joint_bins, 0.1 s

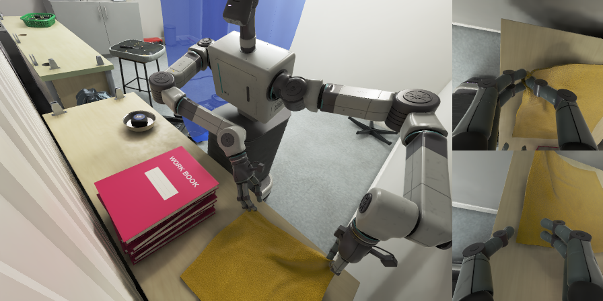R joints 97 -12 -100 92 54 -42 105, 439 396 52, 9 71 -69, 96 13 26, 42, tips 0 -30 145, 12 29 147, -12 29 146. L joints 61 110 -56 92 -78 75 -8, 439 666 78, 4 6 -100, 99 10 5, 0, tips 0 5 142, 12 -10 145, -12 -8 145. Torso joints 116. Camera 832 559 633, -57 -48 -67, -71 70 11

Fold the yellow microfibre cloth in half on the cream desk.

124 128 128 128 123 127 135 83 128 129 128 128 127 128 128 127 128 128 128 128 128 128 128 128 0 128 128 128 128 128 128 128 128 128 128
